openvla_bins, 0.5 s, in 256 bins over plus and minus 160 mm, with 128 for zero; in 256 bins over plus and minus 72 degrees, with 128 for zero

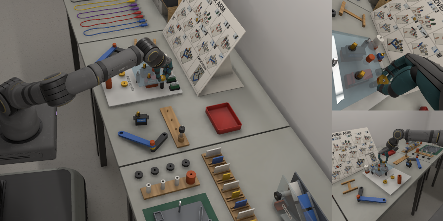R -13 -125 1640, -3 71 70, 62 -54 57, 18, tips 12 22 104, 18 53 105, 3 52 106. Camera 1134, 4 -71 -71

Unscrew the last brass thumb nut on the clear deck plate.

127 128 128 130 100 100 8 129 129 128 128 127 128 128 128 128
